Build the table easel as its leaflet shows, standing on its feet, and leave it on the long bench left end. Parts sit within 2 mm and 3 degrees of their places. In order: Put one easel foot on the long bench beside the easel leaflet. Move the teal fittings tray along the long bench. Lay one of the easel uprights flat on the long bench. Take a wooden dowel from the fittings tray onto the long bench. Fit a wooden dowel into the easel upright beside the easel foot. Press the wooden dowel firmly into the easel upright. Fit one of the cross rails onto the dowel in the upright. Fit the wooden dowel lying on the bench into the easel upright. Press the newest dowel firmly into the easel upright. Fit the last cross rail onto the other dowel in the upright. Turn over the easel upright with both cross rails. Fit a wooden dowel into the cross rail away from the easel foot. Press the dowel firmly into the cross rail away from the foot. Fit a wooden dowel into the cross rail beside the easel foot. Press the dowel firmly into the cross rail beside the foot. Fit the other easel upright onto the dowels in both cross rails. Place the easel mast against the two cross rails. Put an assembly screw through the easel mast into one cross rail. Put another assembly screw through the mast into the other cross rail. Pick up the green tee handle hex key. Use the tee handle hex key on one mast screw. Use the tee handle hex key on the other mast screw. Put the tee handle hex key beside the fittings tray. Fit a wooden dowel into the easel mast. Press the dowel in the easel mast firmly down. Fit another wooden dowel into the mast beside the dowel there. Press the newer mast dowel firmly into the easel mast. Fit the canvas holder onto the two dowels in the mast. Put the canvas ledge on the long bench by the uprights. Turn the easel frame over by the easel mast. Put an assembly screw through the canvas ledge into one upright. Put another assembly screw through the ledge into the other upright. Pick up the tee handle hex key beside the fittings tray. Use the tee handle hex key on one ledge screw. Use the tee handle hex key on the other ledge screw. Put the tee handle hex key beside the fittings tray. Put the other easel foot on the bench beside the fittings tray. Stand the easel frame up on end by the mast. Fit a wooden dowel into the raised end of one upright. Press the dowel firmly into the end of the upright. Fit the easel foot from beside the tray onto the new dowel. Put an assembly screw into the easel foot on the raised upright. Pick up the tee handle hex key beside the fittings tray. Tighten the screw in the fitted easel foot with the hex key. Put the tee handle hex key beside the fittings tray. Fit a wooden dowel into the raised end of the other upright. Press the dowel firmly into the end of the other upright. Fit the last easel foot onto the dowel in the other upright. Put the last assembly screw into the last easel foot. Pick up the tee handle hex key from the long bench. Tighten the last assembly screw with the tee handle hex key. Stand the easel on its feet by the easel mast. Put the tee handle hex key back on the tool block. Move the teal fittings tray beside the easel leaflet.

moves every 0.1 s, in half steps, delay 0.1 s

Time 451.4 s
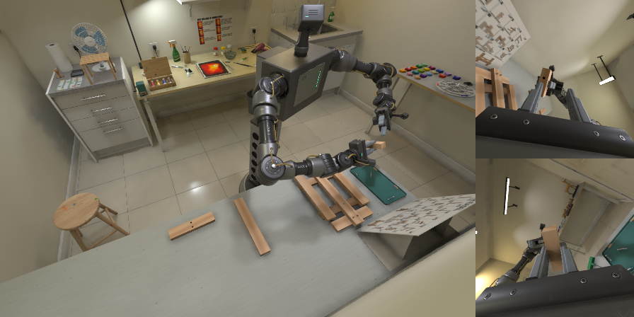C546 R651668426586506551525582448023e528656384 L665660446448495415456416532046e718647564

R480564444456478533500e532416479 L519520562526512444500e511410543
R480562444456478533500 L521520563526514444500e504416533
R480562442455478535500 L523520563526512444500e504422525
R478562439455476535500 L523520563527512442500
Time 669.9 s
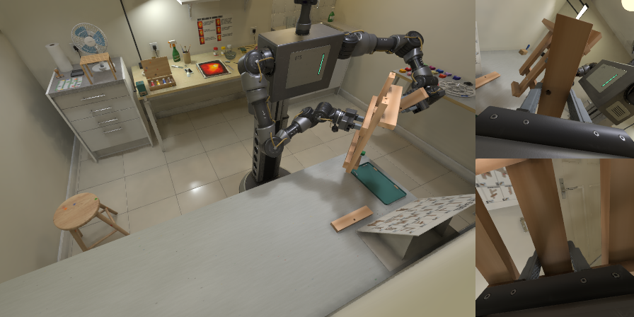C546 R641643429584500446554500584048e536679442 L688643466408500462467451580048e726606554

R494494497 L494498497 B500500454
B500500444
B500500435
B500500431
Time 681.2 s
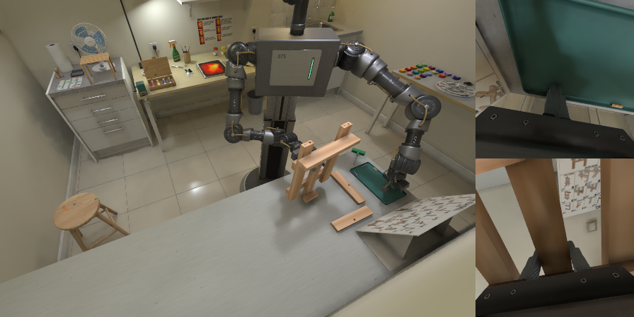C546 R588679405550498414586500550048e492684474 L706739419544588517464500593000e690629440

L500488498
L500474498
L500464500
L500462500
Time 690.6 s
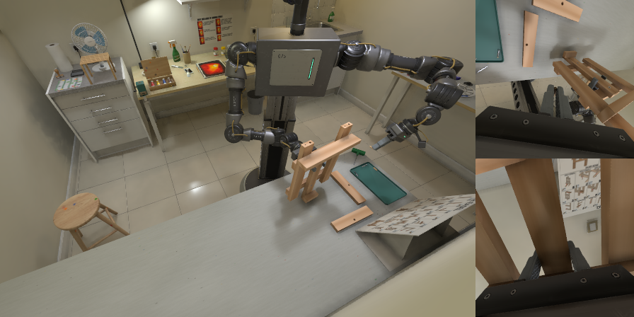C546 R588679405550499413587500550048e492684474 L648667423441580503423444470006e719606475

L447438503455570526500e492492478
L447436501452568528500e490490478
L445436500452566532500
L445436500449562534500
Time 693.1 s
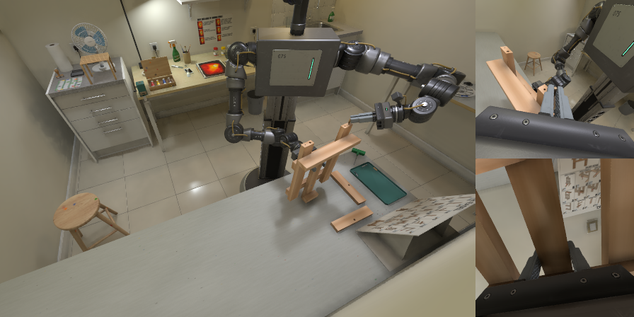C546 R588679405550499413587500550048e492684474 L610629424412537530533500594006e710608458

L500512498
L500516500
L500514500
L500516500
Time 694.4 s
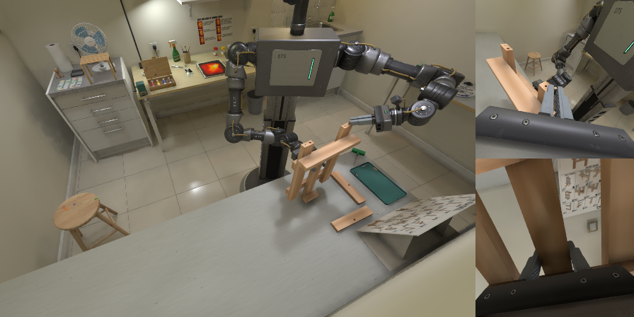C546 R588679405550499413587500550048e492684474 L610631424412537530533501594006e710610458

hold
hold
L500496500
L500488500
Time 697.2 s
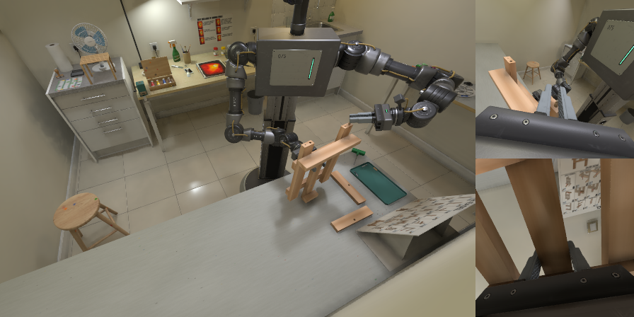C546 R588679405550499413587500550048e492684474 L607626422409527532533501594014e709611457

L513460494507488493540
L532472491517472485540
L548500490527458476539
L561518490532450471500
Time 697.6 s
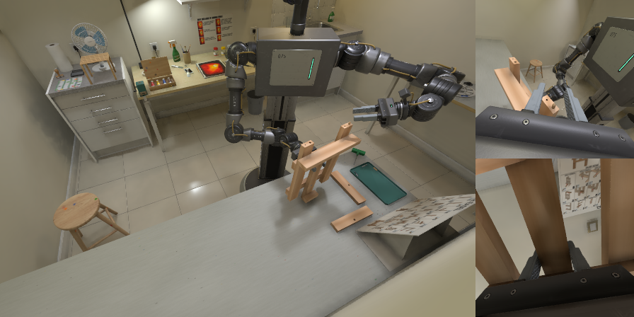C546 R588679405550499413587500550048e492684474 L611621421408532522520491598053e714607464

L565524491532448471500
L558538492530448471500
L550552491530448471500
L540576491532448471500
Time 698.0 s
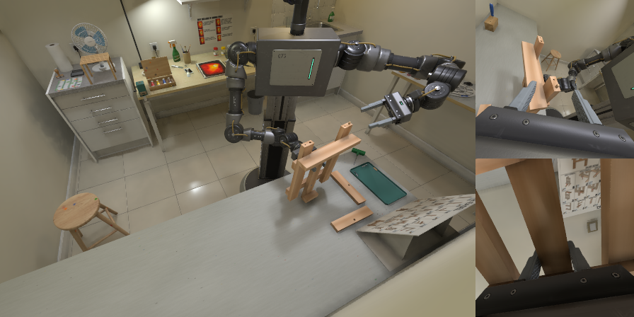C546 R588679405550499413587500550048e492684474 L623627420412548497481470593070e720603477

L534596492532448471500
L529618495532450469500
L527628497530450469500
L524634500530450471500
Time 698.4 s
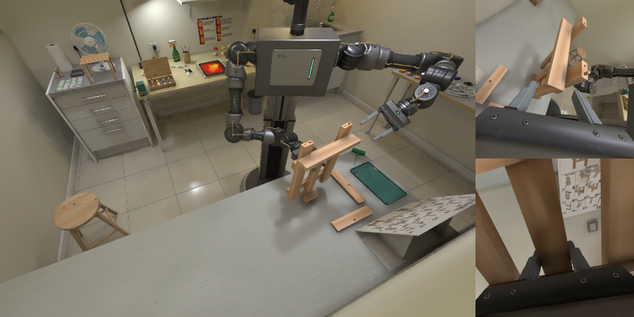C546 R588679405550499413587500550048e492684474 L629644419425564483448459575070e721603480

L522634502530448471500
L522630504532448469500e480534452
L520626504532448469500e470540438
L520624502530450469500e462546430
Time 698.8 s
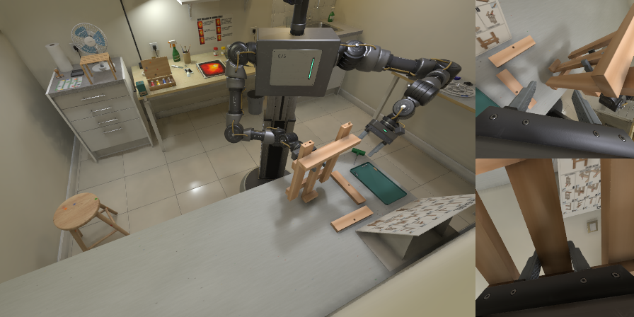C546 R588679405550499413587500550048e492684474 L635673419451584476416461537070e717611471

L520626504530450471500
L523624506530450471500
L525624510532448469500
L523618508530450469500
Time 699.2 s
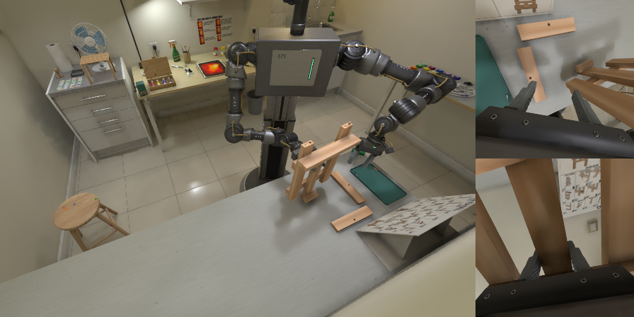C546 R588679405550499413587500550048e492684474 L638695420473594481404473503070e710620461

L519616507530452471500e433546431
L515612505525460476500e441540445
L513606504517470483500
L509586504510482490500
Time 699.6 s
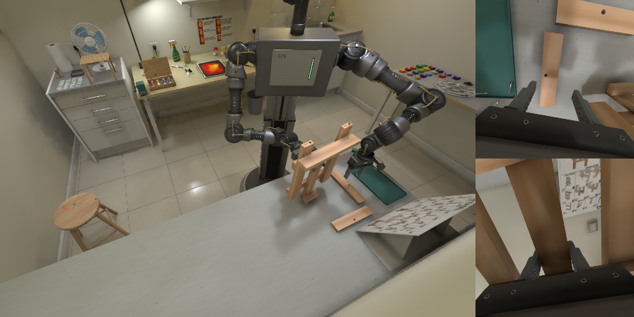C546 R588679405550499413587500550048e492684474 L643721421496600497406495466070e696632447

L506558501505492495500
L502530498
L500512500
hold
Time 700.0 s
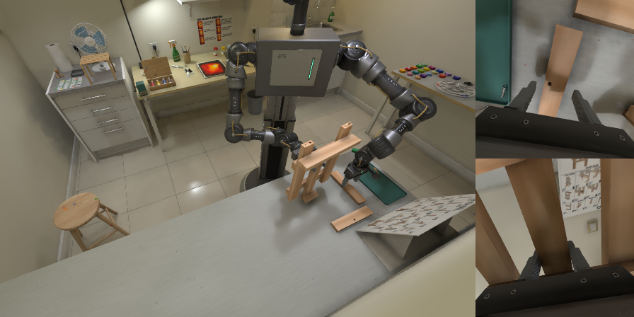C546 R588679405550499413587500550048e492684474 L644731422500600500408500461070e693637447

hold
hold
L499512496
L499524496
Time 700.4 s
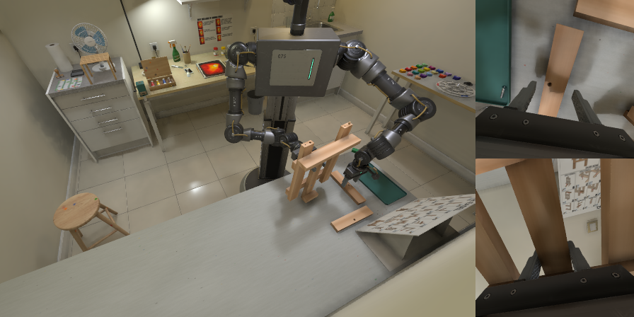C546 R588679405550499413587500550048e492684474 L644732422500600500408500461070e693637447

L499534496
L501536496
L498532498
L500522498
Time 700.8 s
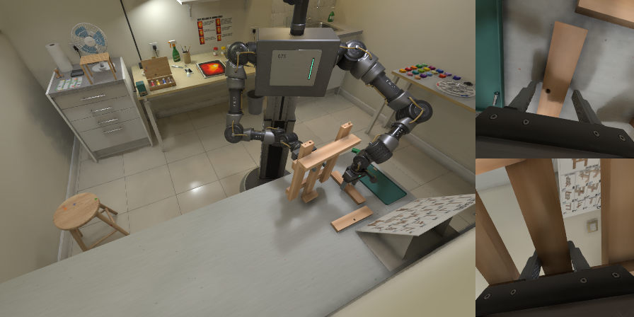C546 R588679405550499413587500550048e492684474 L644739421500600500408500461070e691641447

hold
hold
hold
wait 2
L500500500500502500460
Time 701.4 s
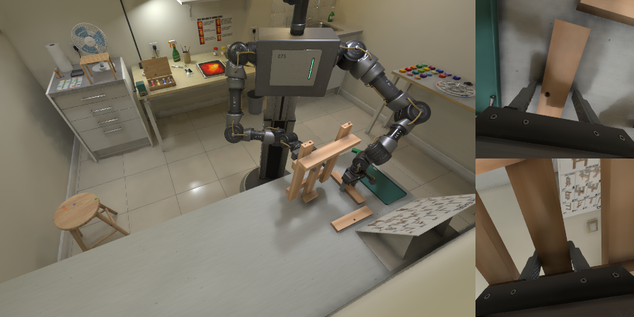C546 R588679405550499413587500550048e492684474 L644740421500600500408500461070e690641447

L500500500500502500460
L500500500500500500460
L500500500500500500460
L500502500500500500490
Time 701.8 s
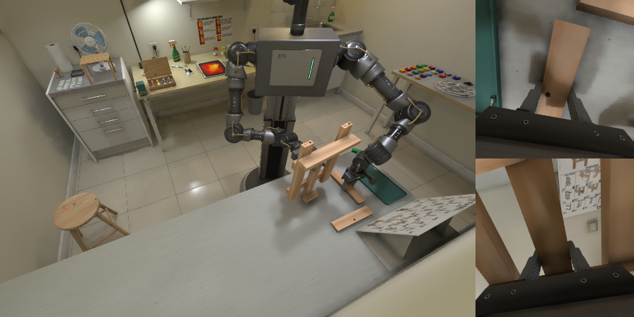C546 R588679405550499413587500550048e492684474 L644740421500600500408500462048e690641448

L500502500500500500490
L500494500500500500490
L500480500
L502452498500508500500
L505424497500520500500
L509398495500540500500
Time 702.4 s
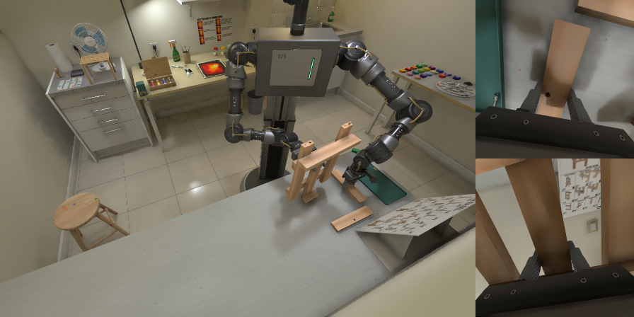C546 R588679405550499413587500550048e492684474 L644734421500600500406500465048e693637447

L515384497500558498500e524412480
L517374497500570498500e523384474
L521370498502576498500e522366478
L524370500502576498500e520362489
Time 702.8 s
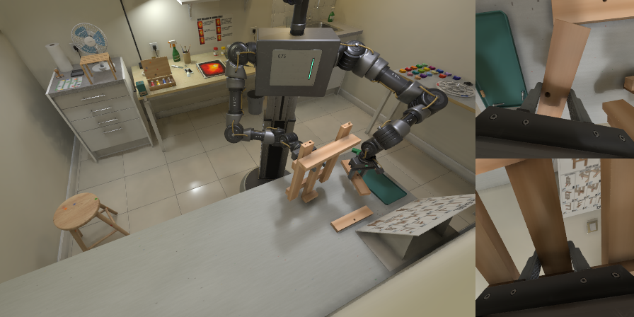C546 R588679405550499413587500550048e492684474 L647711420500600499400500505048e698616444

L527370499502574498500e520364502
L527368499502576498500e516370513
L525370498502576500500e514380525
L522370500502574500500e512394533
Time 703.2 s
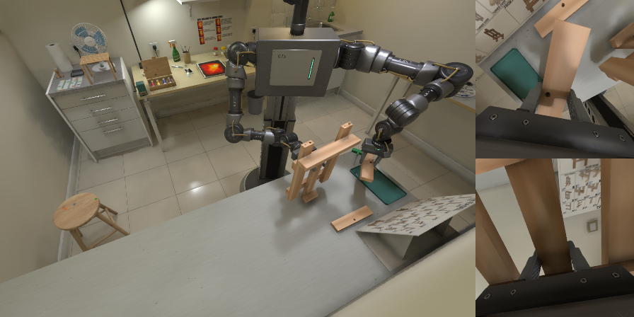C546 R588679405550498413587500550048e492683474 L651688420500600499412501548048e701596445

L518368499502574498500e510396536
L518366499502576498500e503400539
L516368499502576498500e501402543
L517370497500576500500e494402548
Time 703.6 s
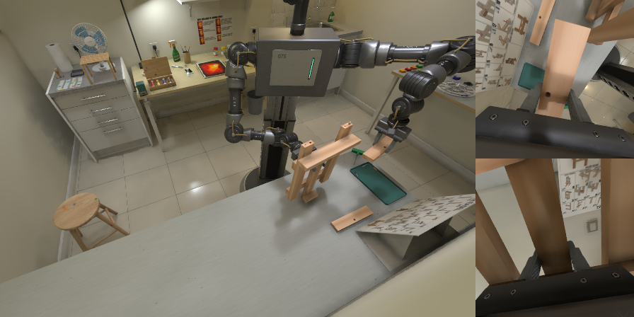C546 R588679405550498413587500550048e492684474 L655663420500600499447501585048e703576452

L519370493500576500500e489400551
L521370494500574498500e485408550
L521368494502576498500e481418547
L509380497502574498500e470418541
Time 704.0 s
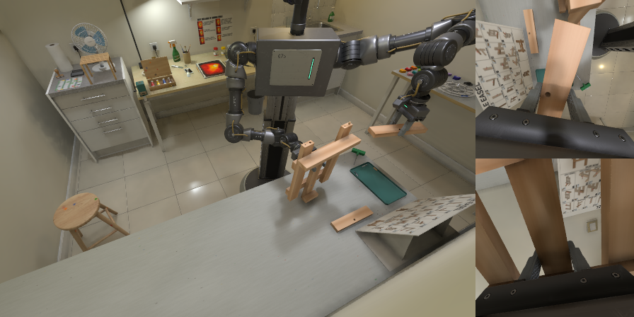C546 R588679405550498413587500550048e492683474 L659637420500600499496501600048e702557462

L490400498502568498500e464426530
L462428499500562498500e457438511
L429460501500554500500e453456488
L402490503500548500500e449464469
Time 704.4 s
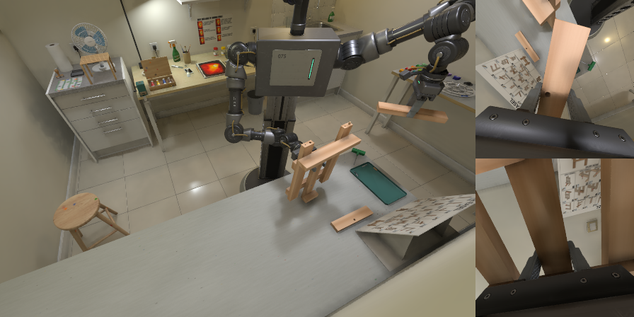C546 R588679405550498413587500550048e492684474 L656616420501600499546500589048e694541467

L385508506500542500500e441470457
L374516510500540500500
L368518511502540502500
L370520509502538502500
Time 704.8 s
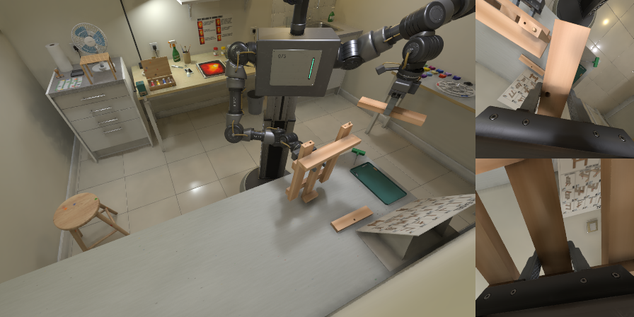C546 R588679405550498413587500550048e492684474 L633618421502600499570499571048e680536457

L379520507500536502500
L404526505500530502500
L433536502500520502500
L459542501500512502500
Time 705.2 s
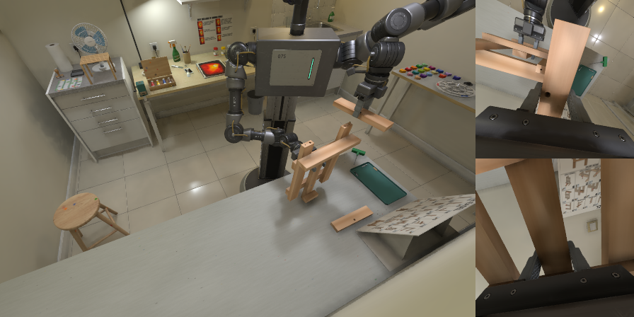C546 R588679405550498413587500550048e492684474 L613621423501600499584499554048e668535449

L482536499
L494522499
hold
hold
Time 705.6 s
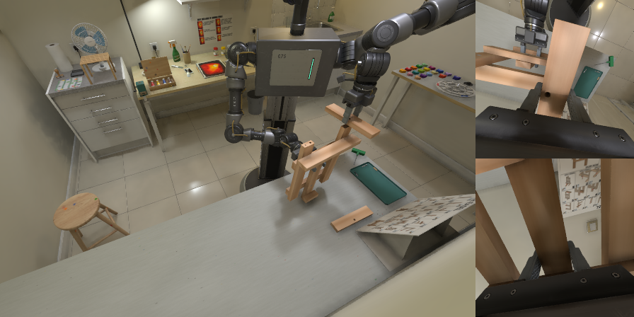C546 R588679405550498413587500550048e492684474 L608628423501600499587500550048e664538443

L500500500
hold
hold
hold
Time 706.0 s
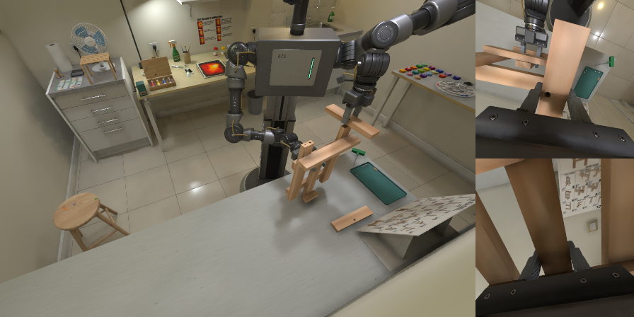C546 R588679405550498413587500550048e492684474 L608629423500600499587500550048e664538443

L498500500502500500500
L498502502
L496504501
L496504501502500500500
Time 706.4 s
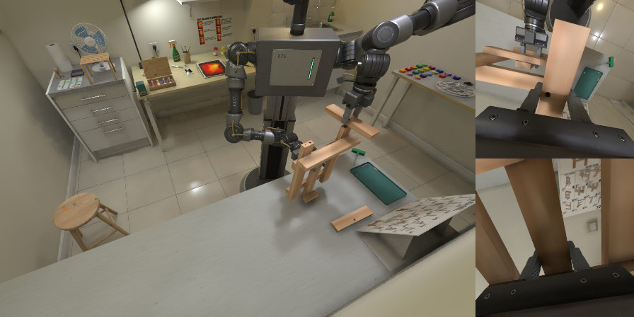C546 R588679405550498413587500550048e492684474 L608629423500600500587500550048e664538443

L496506499
L498508500
L500512500
L500516500
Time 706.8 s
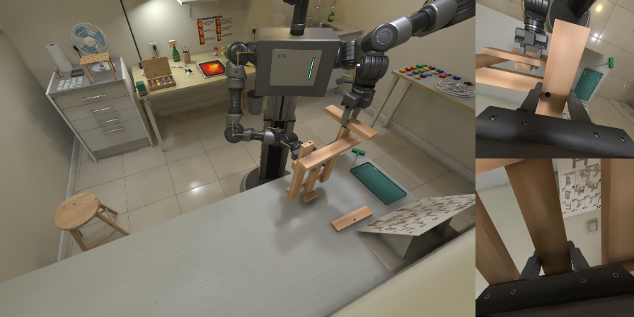C546 R588679405550498413587500550048e492684474 L607630423500600501587499550048e663539442

L500522498
L498524498
L496526497
L496526497
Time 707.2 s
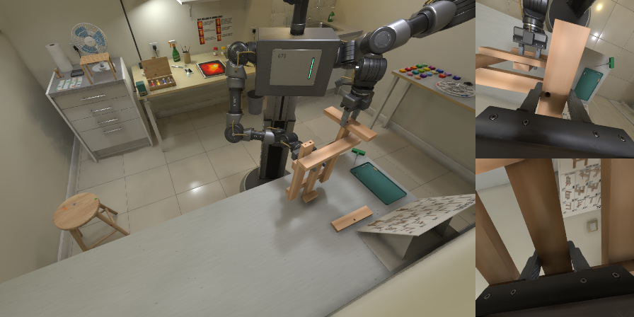C546 R588679405550498413587500550048e492683474 L607632423501600500587499550048e663540440

L496526497
L499528496
hold
hold
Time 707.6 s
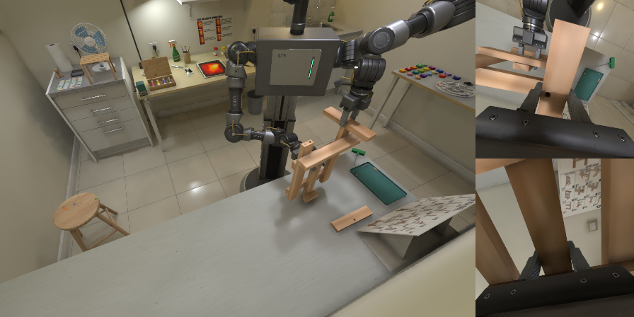C546 R588679405550498413587500550048e492683474 L607633424501600500587500550048e663540440

hold
L497520493
L497514493
L497506493
L499500496
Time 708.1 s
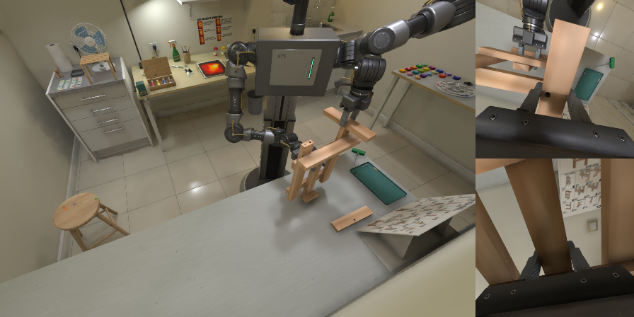C546 R588679405550498413587500550048e492684474 L607633423501600500587499550048e663540440

L498500498
hold
hold
L498500500500500500521
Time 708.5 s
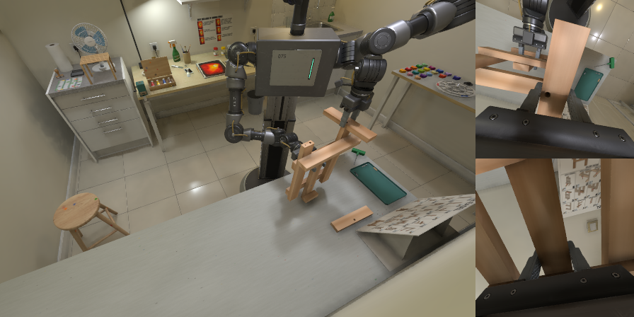C546 R588679405550498413587500550048e492684474 L607633423501600501587499550048e663540440

hold
hold
hold
hold
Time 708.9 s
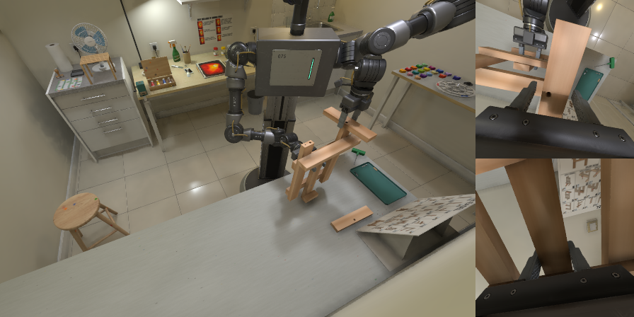C546 R588679405550498413587500550048e492684474 L607633423501600500587499550069e663540440

hold
L500494500
L498482500
L502466500500494500500
L506458501500482500500e509476528
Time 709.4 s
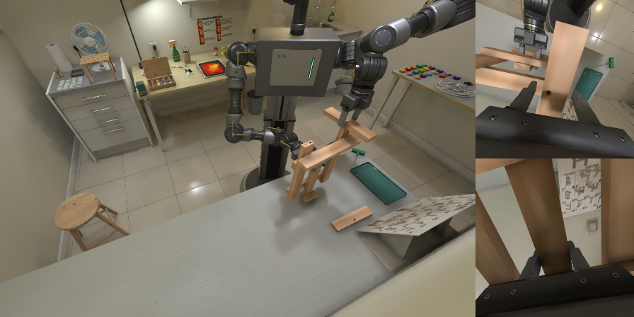C546 R588679405550498413587500550048e492684474 L607629423501600501586499551069e663539442

L514462500500460502500e517480527
L520480500500434502500e523494518
L525496498500414502500e528504511
L526506501500406502500
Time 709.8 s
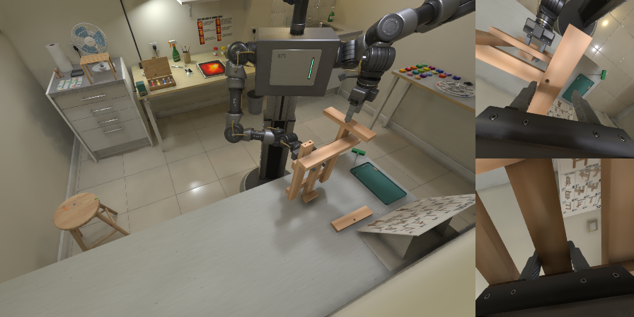C546 R588679405550498413587500550048e492683474 L610624423499600500565500576069e666536446

L526504501498406502500
L526504503498406502500
L526502503500406502500e528508513
L526502501499406504500e528506515
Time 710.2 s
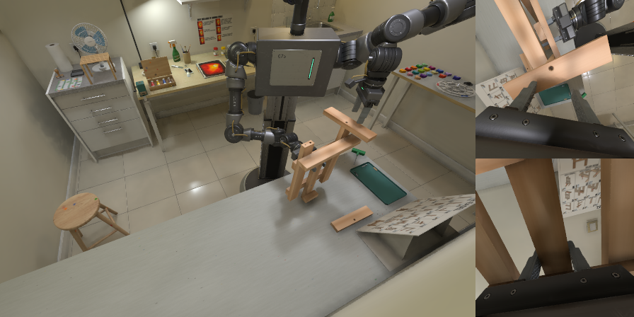C546 R588679405550498413587500550048e492684474 L615625424498600498506502600069e672539447

L526502501499406504500e530508515
L528504501501406504500e530510513
L528504503501408504500e530510513
L528502503501406504500e530510515
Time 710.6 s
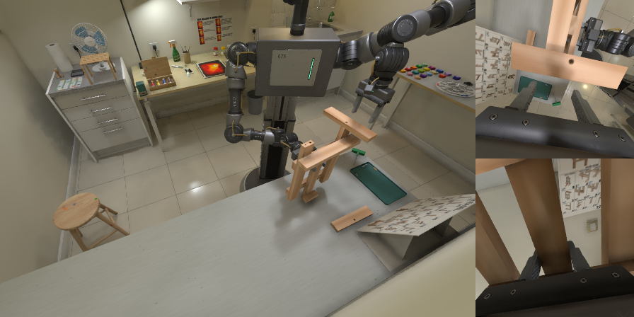C546 R588679405550498413587500550048e492684474 L621626424497600497445501583069e678540450

L528502503501406504500e530510515
L528502501501406504500e530512515
L528504501501406506500e528512515
L528504501503406507500e527512517
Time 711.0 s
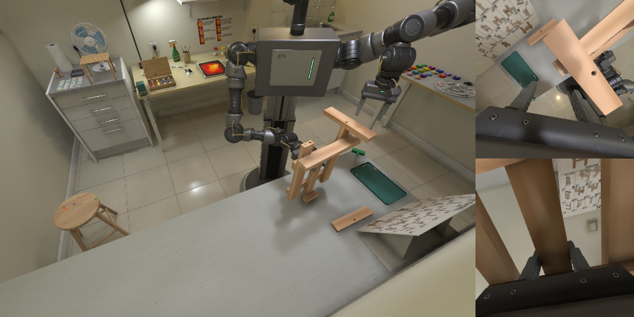C546 R588679405550498413587500550048e492684474 L626626425496600495406498533069e684542453

L526502501503406507500e527510517
L526500501503406507500e525512517
L526502501503406507500e525512517
L526502501505406507500e525512519
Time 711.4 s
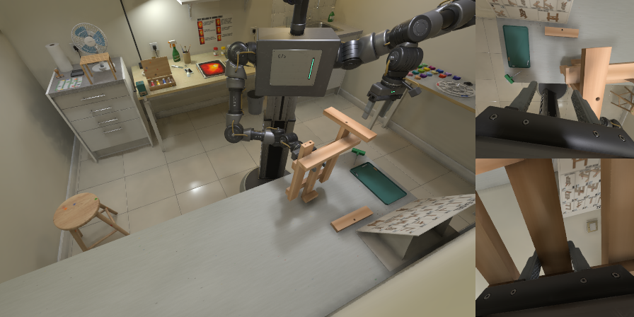C546 R588679405550498413587500550048e492684474 L632626425494600494405493469069e689545457

L526502501505406507500e525512519
L526502503505406509500e525514519
L526504503505406509500e525514519
L528504501505408509500
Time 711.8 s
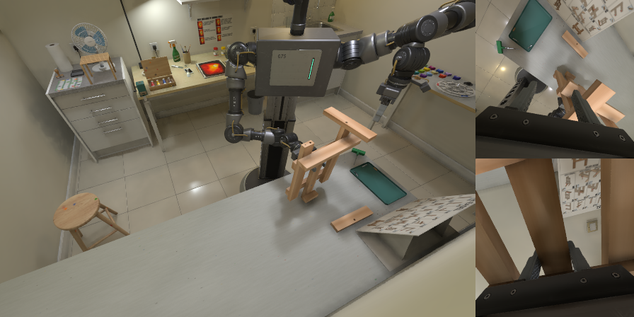C546 R588679405550498413587500550048e492684474 L637627425493599493444490418069e694548461

L523504498503426507500
L513502498502460502500
hold
hold
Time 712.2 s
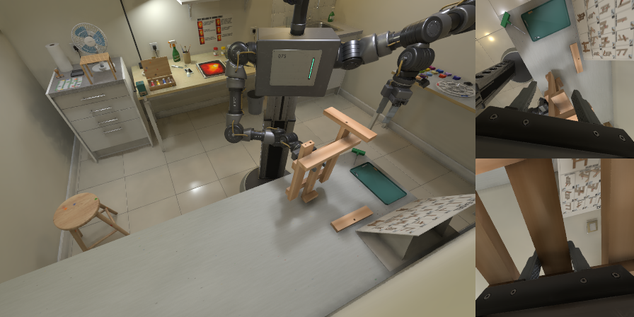C546 R588679405550498413587500550048e492684474 L641628425492599491482490402069e698550463

hold
hold
L512500500503464505500
L522502502505428509500
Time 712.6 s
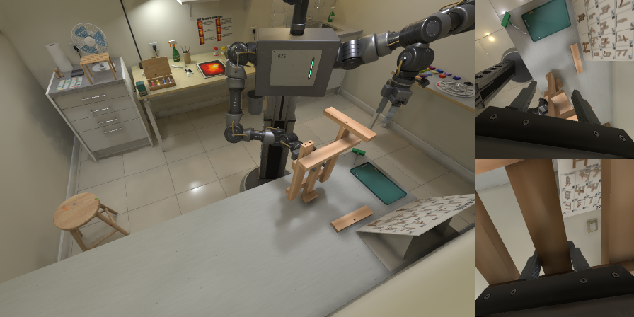C546 R588679405550498413587500550048e492684474 L641628425493599491484490402069e698550463

L528502503504408511500e524516523
L528504503506408509500e520512522
L526504503506408509500e519514520
L524504500508406512500e521518520
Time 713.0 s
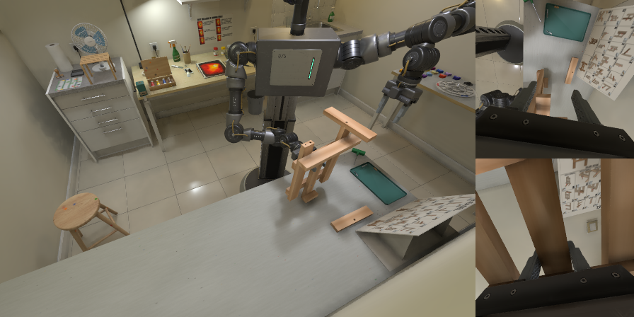C546 R588679405550498413587500550048e492683474 L646628426491599490544495410069e702553467

L526502501506406511500
L528502501508408512500
L528510503506416511500
L526520505506428511500
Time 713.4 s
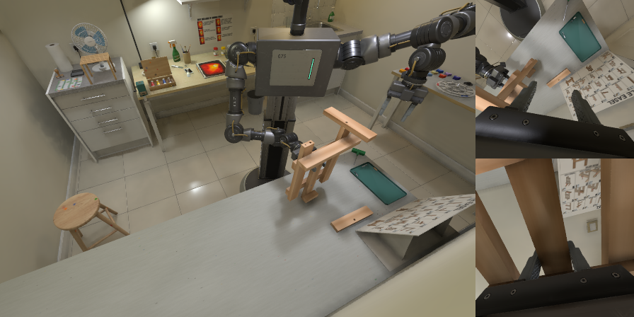C546 R588679405550498413587500550048e492684474 L652629426490599489592505460069e708559472

L521544508502454511500e533544522
L518568511498482510500e537560523
L516592515492512509500e540580525
L513610519488534508500
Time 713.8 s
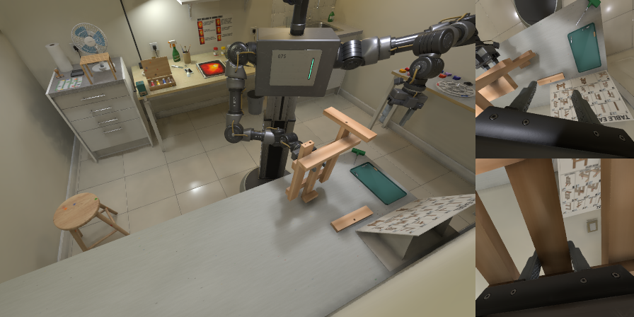C546 R588679405550498413587500550048e492684474 L656641428485598486596512476069e715570476

L513620521486546508500
L512624522486550508500e533616540
L510624524487550506500e529608544
L510624524485548505500
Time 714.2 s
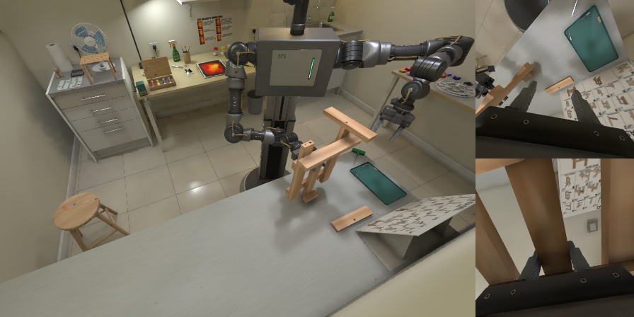C546 R588679405550499413587500550048e492684474 L658663432476596484585513449069e720587481

L508622524485550505500
L510622524484550507500
L510624524486550508500
L513624521484550507500
